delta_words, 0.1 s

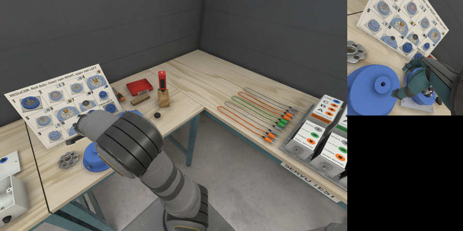R -335 560 412, -4 100 -2, -38 1 92, 55, tips 12 5 105, 20 72 105, 6 73 106. Base. Camera 670, 0 71 70, 100 0 0

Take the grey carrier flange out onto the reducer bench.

R right 30 up 22 away 54 tipnear 2 ccw 5 tipleft 3 open 1t500500500i500501500m500500500 B500500500
